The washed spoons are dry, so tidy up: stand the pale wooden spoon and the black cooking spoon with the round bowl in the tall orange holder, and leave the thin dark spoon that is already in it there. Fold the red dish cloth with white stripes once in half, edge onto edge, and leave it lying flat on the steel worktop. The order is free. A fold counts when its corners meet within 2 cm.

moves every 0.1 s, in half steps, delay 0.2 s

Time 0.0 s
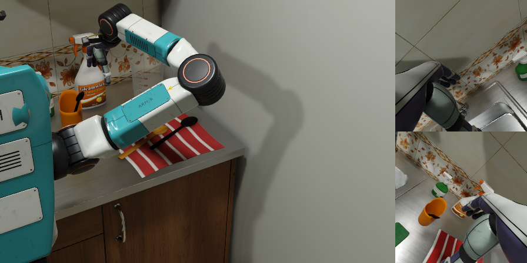C533 R436703640500600500447500585093t515490622i521603619m504605623r487605619l472601598e510668565 L348693638500600500553500415093t515510622i521397619m504395623r487394619l472398598e308669558

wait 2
Re502494501 Le498498499
R500502500e504488502 L500502500e498492499
Re504482500 Le497488497
Re504476500 Le497486497
Re505472502 Le495482496
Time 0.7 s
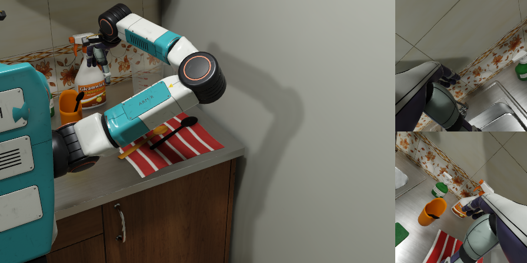C533 R436703640500600500447500585093t515490622i521603619m504605623r487605619l472601598e510665565 L348693639500600500553500415093t515510622i521397619m504395623r487394619l472398598e307667558

Re507470503 Le495480496
Re505468502 Le495480496
Re505468502 Le497480497
Re505468504 Le497478497
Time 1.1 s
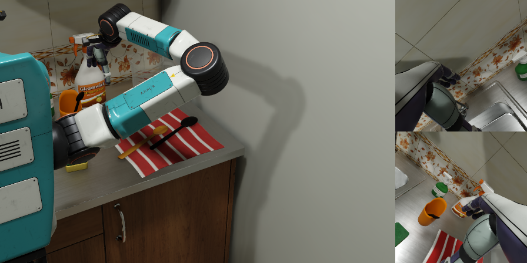C533 R436703640500600500447500585093t515490622i521603619m504605623r487605619l472601598e511659566 L349693639500600500553500415093t515510622i521397619m504395623r487394619l472398598e307663557

R501498498e505468504 Le497478497
R501498498e505472504 L501498498e497482497
Re503478503 Le499486497
R500498500e501484503 Le499488497
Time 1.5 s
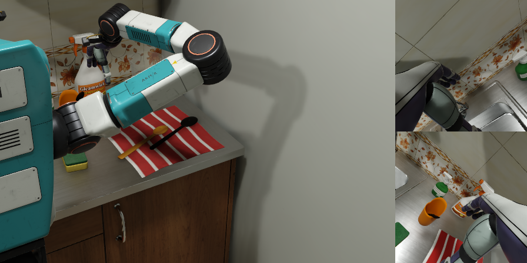C533 R436703640500600500447500585093t515490622i521603619m504605623r487605619l472601598e512652567 L348693638500600500553500415093t515510622i521397619m504395623r487394619l472398598e306658556

Re502488501 Le499492497
hold
hold
hold
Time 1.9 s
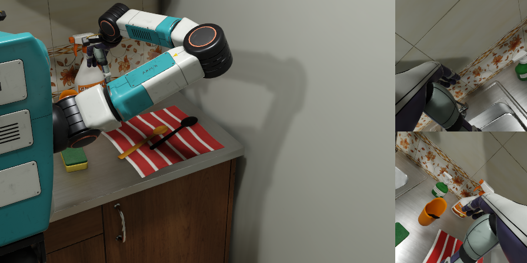C533 R436703640500600500447500585093t515490622i521603619m504605623r487605619l472601598e513649567 L348693638500600500553500415093t515510622i521397619m504395623r487394619l472398598e306656556

hold
hold
Rm500498500
Ri498500500m500480500r500490503l500497501
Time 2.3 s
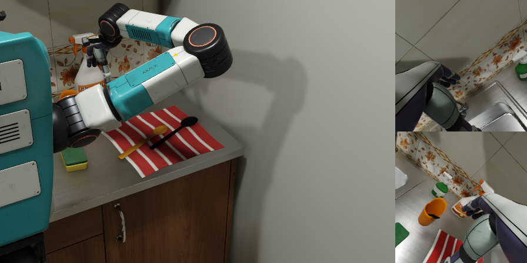C533 R436703640500600500447500585093t515490622i521603619m504605623r487605619l472601598e513649567 L348693638500600500553500415093t515510622i521397619m504395623r487394619l472398598e306656556

Ri496500500m500457492r500466500l501481506
Ri495500500m502441473r502439482l505453501
Rm502455468r503440460l509439479
Rm502477478r505465464l509454470
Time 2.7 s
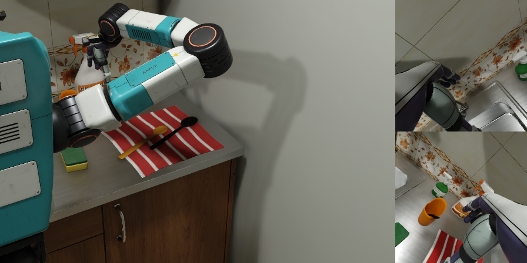C533 R436703640500600500447500585077t515490622i518603619m504561615r486569620l473580605e513649567 L348693638500600500553500415093t515510622i521397619m504395623r487394619l472398598e306656556

Rm501493490r503488479l506479475
Rm500496493r500497494l503494486
Rt500501500r500498493l502498493
R513524515508504506500t500504500i499496501
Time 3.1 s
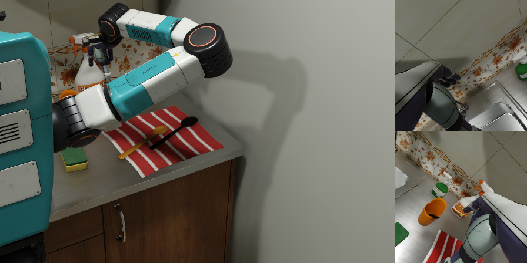C533 R436703640500600500447500585065t515490622i516603619m506537589r491532583l481533574e513649567 L348693638500600500553500415093t515510622i521397619m504395623r487394619l472398598e306656556

R530558535520510514500t500508500i499493502
R544576544529510518500t500510500i500491503
R552576545532506517500t500510499i500492502
R558572542532498512500t500510495i500493500
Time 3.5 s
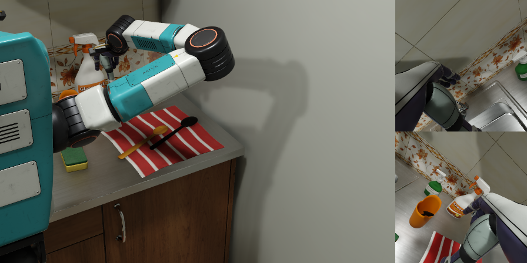C533 R442713647492599513452485587053t515498622i515597621m506536587r491532579l482532570e514651564 L349693639500600500553500415093t515510622i521397619m504395623r487394619l472398598e306656556

R566570539531490509500t500511488i500491493
R574568536526482505500t500510487i500490488
R579564534521476498500t501509490i501490485
R582558533513474491500t501509493i501490489e481474542
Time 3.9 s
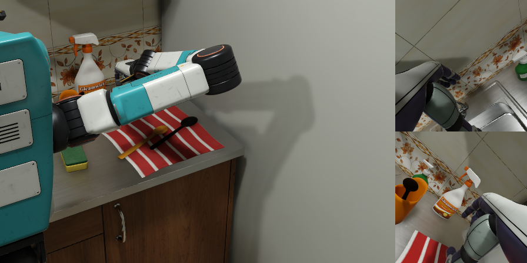C533 R456728657483593533449463577033t515512612i515585616m506536587r491532579l482532570e518660561 L349693638500600500553500415093t515510622i521397619m504395623r487394619l472398598e306656556

R581556530504472486500t501510495i501490495e474472558
R580556527497474483500t501510497i501490499e470480567
R579554525490478478500t501504499i501495500e466488570
R576550526486482474500t501504500i501495500
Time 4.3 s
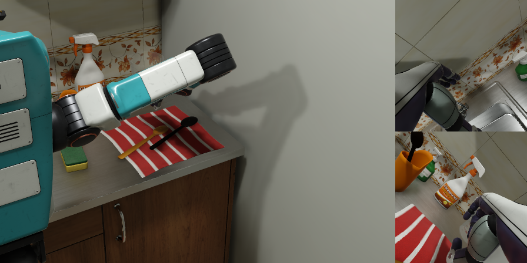C533 R473742664484593534431465563015t517523604i517572606m506536587r491532579l482532570e513655573 L348694639500600500553500415093t515510622i521397619m504395623r487394619l472398598e306656556

R574550527484488473500
R571550528482494472500t500501500i500499500
R569546527480496471500t500502499i501495498m501500499r500499498l500500499 L501498498
R552532517486498478500t500499500i500500499m500501500r500500499l500500501
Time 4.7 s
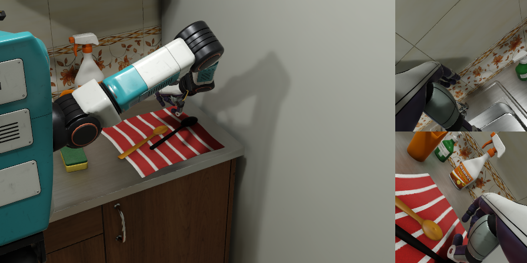C533 R490753670500598521420488558010t518527604i518568606m506536587r491532579l482532570e506656588 L348694639500600500553500415093t515510622i521397619m504395623r487394619l472398598e306656556

R521514507t500500499i500498499r500500499l500500501
R498502504499500497500t500500501i499502501
Rt500501500 L499498497
R497498501
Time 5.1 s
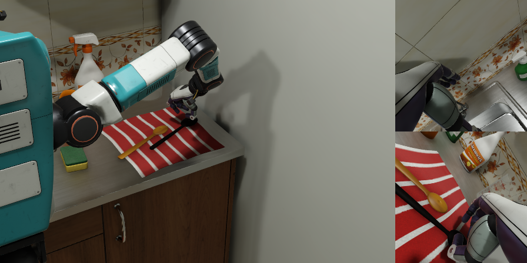C533 R497758672510599514418500558009t517527604i518567605m506537587r491532578l482532570e503659593 L348693638500600500553500415093t515510622i521397619m504395623r487394619l472398598e306656556

hold
R500512500
R501534498
R499546497
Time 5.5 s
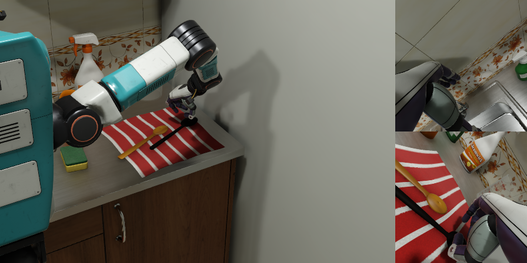C533 R497760672510599514419500558009t517528604i518568605m506537587r491532578l482532570e503659593 L348693638500600500553500415093t515510622i521397619m504395623r487394619l472398598e306656556

R499542497 L500500500
R498532499
R500526500
R500522500
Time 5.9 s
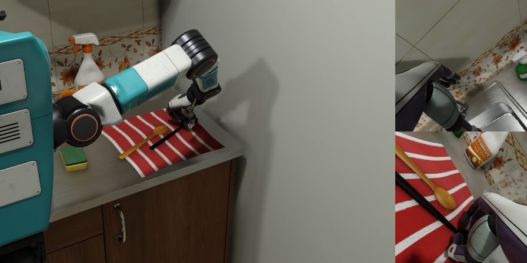C533 R496768672510599514419500558009t517528604i518568605m506537587r491532578l482532570e504667594 L348693638500600500553500415093t515510622i521397619m504395623r487394619l472398598e306656556

R501518498
R500512500
hold
hold
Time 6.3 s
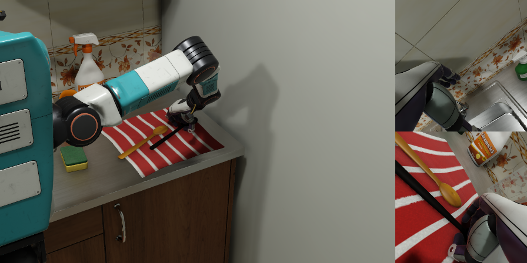C533 R496771672510598514419500558008t517528604i518567604m506537587r491532578l482532570e505670595 L348693638500600500553500415093t515510622i521397619m504395623r487394619l472398598e306656556

R502504496
R503500499t500501500i500501501
R502498501500498500500t500503499i500498500m500499498r500499498l501500499
R503496503t500504499i500496499m501498496r500499496l502499496
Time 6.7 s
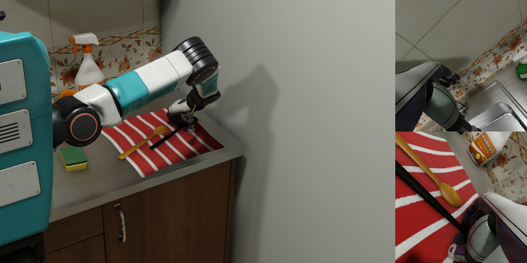C533 R496771672510598514418500558008t517528604i518567604m506537587r491532578l482532570e505670595 L348693638500600500553500415093t515510622i521397619m504395623r487394619l472398598e306656556

R503498503i500497499m501498496
Rt500503499i500497499m500498496r500499496l502499496
R502500501t500503499m500498496r500499496l501499496
R503500499t500500501i500499501m499502504r500501503l499502505
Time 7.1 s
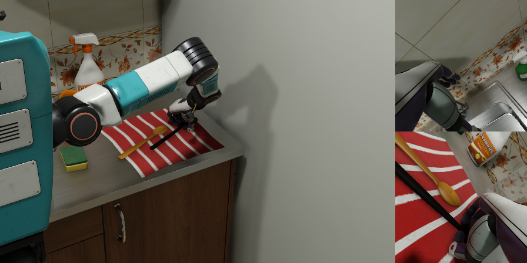C533 R496771673509598514418500557001t517532603i518564604m507534582r491531575l483531566e504671595 L348693639500600500553500415093t515510622i521397619m504395623r487394619l472398598e306656556

R504500495t500502502i500497501l499502506
R500498496t500503501i500496500
R496498500t500504500m500501502
R496494505t500501499i500498499
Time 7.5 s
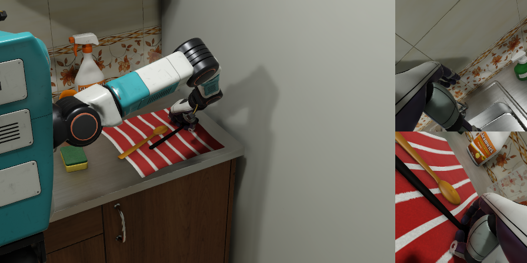C533 R498771672510598514418499558000t517534604i518561605m506536586r491532578l482532570e505671594 L349693638500600500553500415093t515510622i521397619m504395623r487394619l472398598e306656556

R498486504t501503498i501496498m500499498r500499496l501500498
R498480499t501504498m500498496l501499496
R499478497i501496498m500498496r500499496l502499496
R503476497m501498496r500499496l501499496
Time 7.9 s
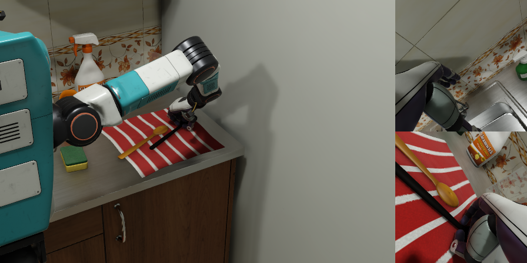C533 R496769673510598515418500557000t518535604i519560604m506535584r491531576l482532568e504669595 L348693638500600500553500415093t515510622i521397619m504395623r487394619l472398598e306656556

R503468499m501498496r500499496l501499496
R501460498i500496498m500499496r500499496l501499496
R500454500m500499496r500499496l501500497
R500454500m500499496r500499496l501500498
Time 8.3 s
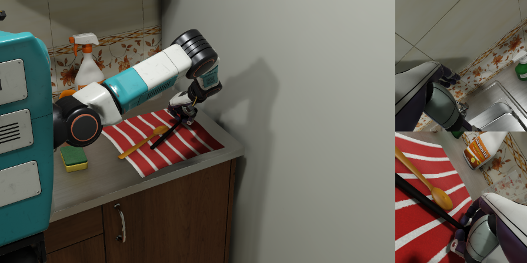C533 R497762673510598515418499557000t518535604i519560604m507533579r492530572l483530562e503663594 L348693638500600500553500415093t515510622i521397619m504395623r487394619l472398598e306656556

R500452500
R501452498t500504498m500500497r500500496l500500499
R499456497
R500472500 L501498498
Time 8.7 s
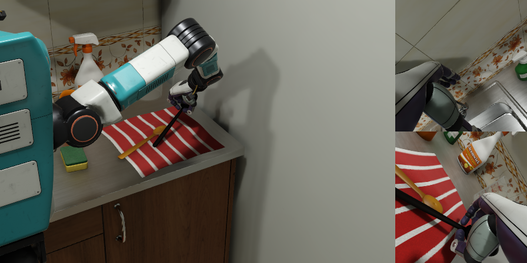C533 R497752673510598515418500557000t518535604i519560604m507532575r492529569l483530560e502655593 L348693638500600500553500415093t515510622i521397619m504395623r487394619l472398598e306656556

Rm500500498r500500497
R501500498
hold
R498494499
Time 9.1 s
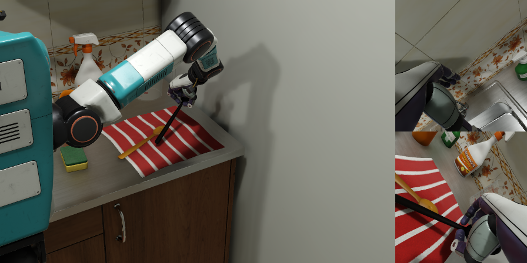C533 R497749673510598514418500557000t517535604i519560604m507532573r492529567l483530559e501653592 L349693638500600500553500415093t515510622i521397619m504395623r487394619l472398598e306656556

R496470498502498501500
R492446499504494502500
R482444496509486504500
R473456497515478507500
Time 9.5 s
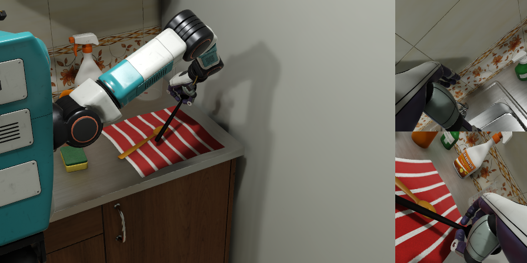C533 R496743673509598516417498556000t517535604i519560604m507532573r492529567l483530559e500649590 L349693639500600500553500415093t515510622i521397619m504395623r487394619l472398598e306656556

R469466497516472507500 L500500500
R464470497518470508500
R462470496520470509500
R463470494520470509500
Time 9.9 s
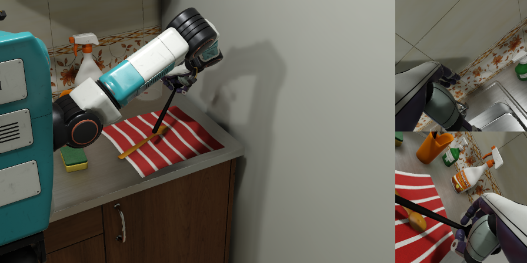C533 R488734673498595531407487535000t517535604i519560604m507532573r492529567l483530559e503648586 L348693639500600500553500415093t515510622i521397619m504395623r487394619l472398598e306656556

R464470493519470511500
R464470493519470511500
R465470495520470509500
R462466496518470508500
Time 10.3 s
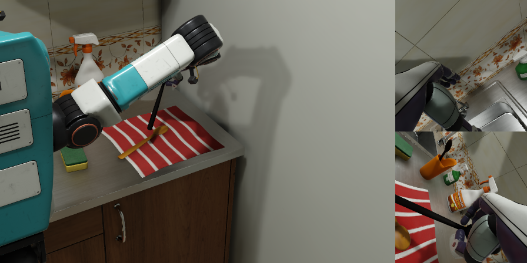C533 R479727672483589543403476510000t517535604i519560604m507532573r492529567l483530559e507652583 L348693638500600500553500415093t515510622i521397619m504395623r487394619l472398598e306656556

R454456495518470508500
R448448490519470511500
R440442488519470511500 L499498497
R432438489520470509500 L496500498
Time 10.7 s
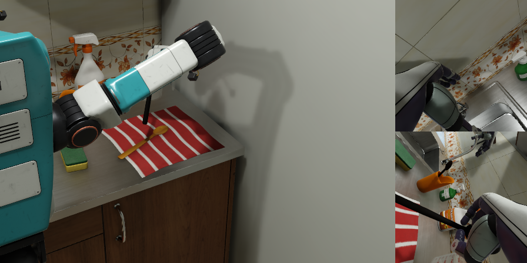C533 R470718671469581549405471488000t517535604i519560604m507532573r492529567l483530559e509654581 L349693639500600500553500415093t515510622i521397619m504395623r487394619l472398598e306657556

R432436489520470509500
R435436488520470509500 L499498497
R437436489520470509500
R435436488517468510500
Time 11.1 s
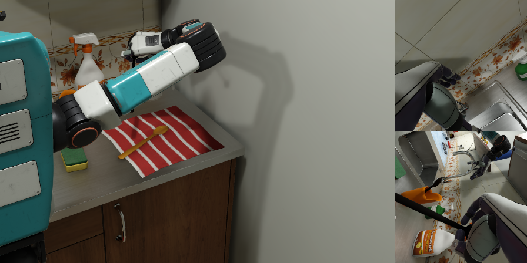C533 R455704669452571551413469462000t517535604i519560604m507532573r492529567l483530559e509654581 L349693638500600500553500415093t515510622i521397619m504395623r487394619l472398598e306657556

R435436488517468510500
R437438489520470509500
R435446488520470509500e490520528
R432458489519470511500
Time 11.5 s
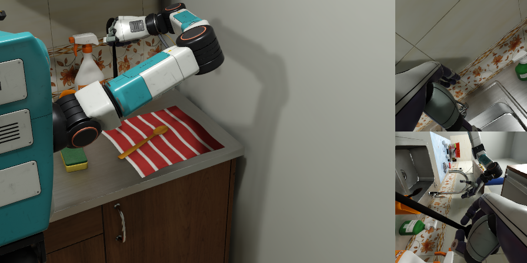C533 R438689666434559547429471436000t517535604i519560604m507532573r492529567l483530559e508658585 L349693638500600500553500415093t515510622i521397619m504395623r487394619l472398598e306657556

R430478490519470511500 L498500499
R428494489519470511500
R425504490520470509500
R423508490520470509500
